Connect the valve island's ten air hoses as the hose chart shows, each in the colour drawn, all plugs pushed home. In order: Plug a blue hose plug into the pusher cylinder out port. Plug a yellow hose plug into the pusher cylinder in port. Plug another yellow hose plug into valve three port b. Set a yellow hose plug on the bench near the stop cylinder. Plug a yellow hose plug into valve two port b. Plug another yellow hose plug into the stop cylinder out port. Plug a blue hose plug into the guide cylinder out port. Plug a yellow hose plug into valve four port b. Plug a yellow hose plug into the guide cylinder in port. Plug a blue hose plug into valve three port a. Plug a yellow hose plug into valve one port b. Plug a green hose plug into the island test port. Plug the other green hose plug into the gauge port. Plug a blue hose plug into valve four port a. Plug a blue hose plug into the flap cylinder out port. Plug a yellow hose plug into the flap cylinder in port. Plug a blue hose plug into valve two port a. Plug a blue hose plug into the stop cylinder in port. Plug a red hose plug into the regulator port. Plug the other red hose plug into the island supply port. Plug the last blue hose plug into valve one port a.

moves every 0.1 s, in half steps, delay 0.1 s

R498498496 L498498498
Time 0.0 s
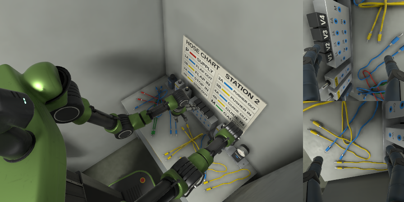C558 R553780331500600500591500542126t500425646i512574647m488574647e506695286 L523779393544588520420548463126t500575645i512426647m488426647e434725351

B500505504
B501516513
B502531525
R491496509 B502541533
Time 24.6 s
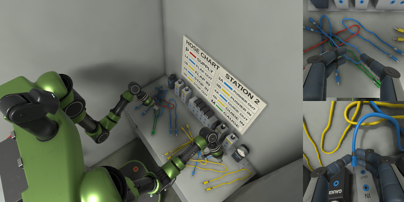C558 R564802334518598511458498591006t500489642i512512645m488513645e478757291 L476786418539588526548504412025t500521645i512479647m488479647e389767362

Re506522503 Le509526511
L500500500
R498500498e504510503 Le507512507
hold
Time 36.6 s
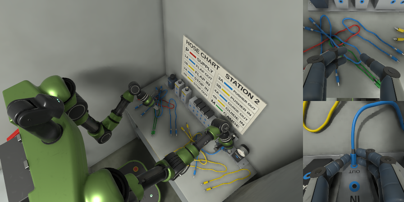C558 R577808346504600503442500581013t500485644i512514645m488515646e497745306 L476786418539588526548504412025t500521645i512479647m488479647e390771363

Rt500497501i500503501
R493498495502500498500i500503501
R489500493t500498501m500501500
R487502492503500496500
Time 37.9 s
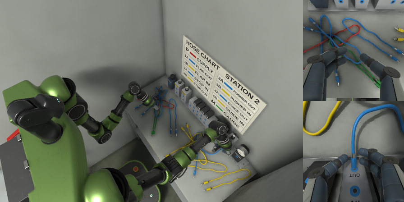C558 R576809345507600505442500581019t500481645i512517646m488518646e493749303 L476786418539588526548504412025t500521645i512479647m488479647e390771363

Rt500504500i500496500m500496500
Rt500504500i500496500m500496500
Rt500504500i500496500m500496500
Rt500502500i500496500m500496500
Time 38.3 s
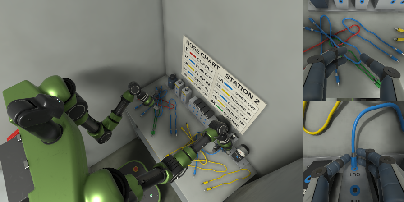C558 R576809345507600505442500581011t500486645i512513646m488514646e493749303 L476786418539588526548504412025t500521645i512479647m488479647e390771363

Rt500499500i500495500m500501500
Rt500510496i500493497m500493497
Rt500522490i500485493m500484493
Rt500529483i500479488m500477489
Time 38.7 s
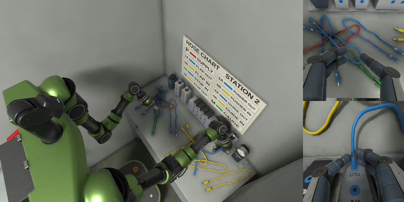C558 R576809345507600505442500581006t500488645i512510646m488512646e493749303 L476786418539588526548504412025t500521645i512479647m488479647e390771363

Ri500479489
hold
Rt500526485
hold
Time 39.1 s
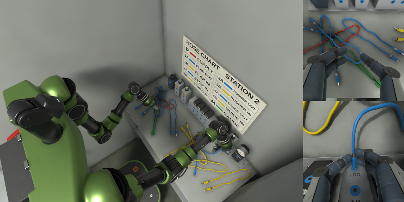C558 R576809345507600505442500581005t500489644i512511646m488512646e493749303 L476786418539588526548504412025t500521645i512479647m488479647e390771363

hold
R498496500498500502500
R500494502497500504500
hold
R502496502
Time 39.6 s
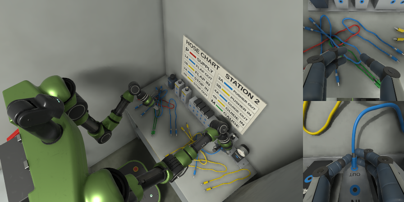C558 R576809345505600504442500582005t500489644i512511646m488512646e494748304 L476786418539588526548504412025t500521645i512479647m488479647e390771363

R504496503
R506496503
hold
R504498503
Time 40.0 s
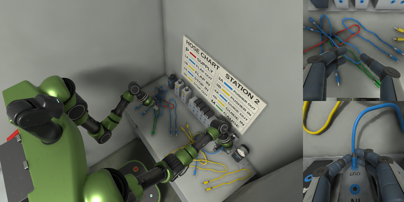C558 R576808345505600503442500582005t500489644i512511646m488512646e495747304 L476786418539588526548504412025t500521645i512479647m488479647e390771363

hold
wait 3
R504496503
R506496503
R509496505
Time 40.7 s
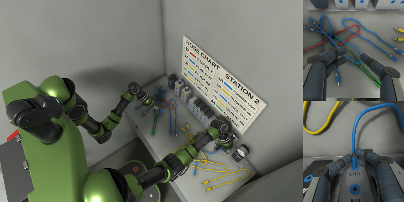C558 R576809345504600503442500582005t500489644i512511646m488512646e496747305 L476786418539588526548504412025t500521645i512479647m488479647e390771363

hold
R509496505
hold
hold
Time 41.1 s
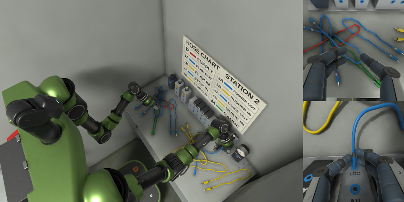C558 R577809345504600503442500581005t500489644i512511646m488512646e496746305 L476786418539588526548504412025t500521645i512479647m488479647e390771363

hold
R507496505
hold
R509498505
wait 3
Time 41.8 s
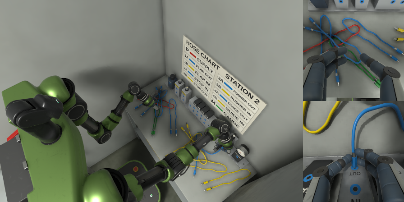C558 R577809345504600503442500581005t500489644i512511646m488512646e496746305 L476786418539588526548504412025t500521645i512479647m488479647e390771363

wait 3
R506498503
R507498505
hold
R507498505
